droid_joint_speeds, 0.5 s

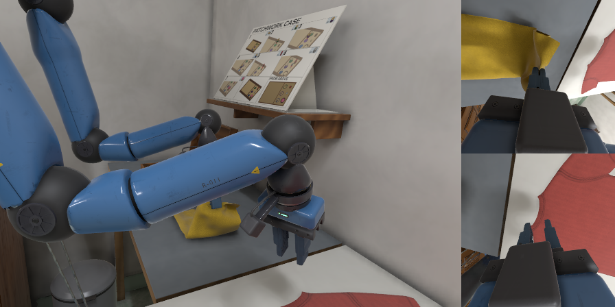R joints 3 18 95 14 -99 -41, 591 -187 138, 25 23 -94, 67 -74 -1, 28. L joints -7 8 103 18 -102 29, 495 98 102, 10 -31 -95, 28 -90 33, 2. Torso joints 705. Base. Camera 376 -599 420, 21 95 -24, 98 -20 6

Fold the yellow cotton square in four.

[0.00, 0.00, 0.00, 0.00, 0.00, 0.00, 0.71, 0.69, -0.21, -0.04, 0.58, 0.10, -0.63, 1.00, 0.000, 0.000, 0.000, 0.000]
